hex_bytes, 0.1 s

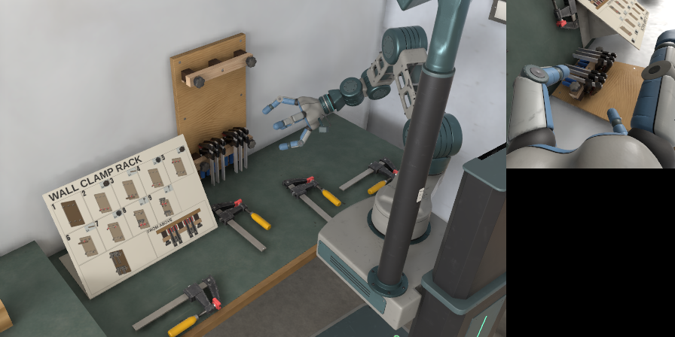R 75 919 1398, -90 42 -14, -43 -73 54, 103, tips 0 -61 158, 124 0 138, 0 61 158, -122 0 140. Base. Camera 1119, 0 61 79, 100 0 0

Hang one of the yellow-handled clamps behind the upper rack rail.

8277C17D78507678765AA800800800800800800800800800800800800800800800
